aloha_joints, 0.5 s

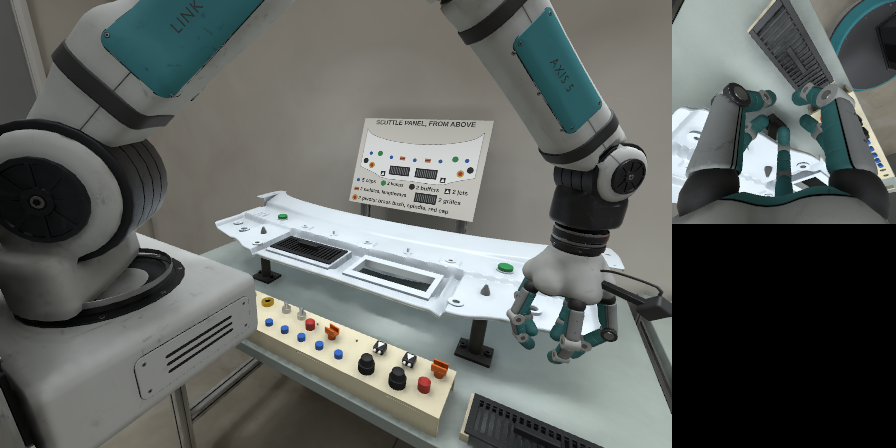R joints 48 37 97 1 46 -135, 439 -418 170, 1 1 -100, 6 100 1, 42, tips 0 -29 147, 28 -9 147, 17 24 146, -17 23 147, -28 -9 147. Torso joints 752. Base. Camera -66 -357 485, 80 50 -33, 53 -85 1
[0.839, 0.653, 1.687, 0.012, 0.800, -2.355, 0.26, 0.000, -0.029, 0.147, 0.028, -0.009, 0.147, 0.017, 0.024, 0.146, -0.017, 0.023, 0.147, -0.028, -0.009, 0.147, 0.752, 0.000, 0.000, 0.000]

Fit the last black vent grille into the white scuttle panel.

[0.928, 0.783, 1.674, 0.003, 0.686, -2.478, 0.26, 0.000, -0.029, 0.147, 0.028, -0.009, 0.147, 0.017, 0.024, 0.146, -0.016, 0.022, 0.147, -0.028, -0.008, 0.147, 0.752, 0.000, 0.000, 0.000]
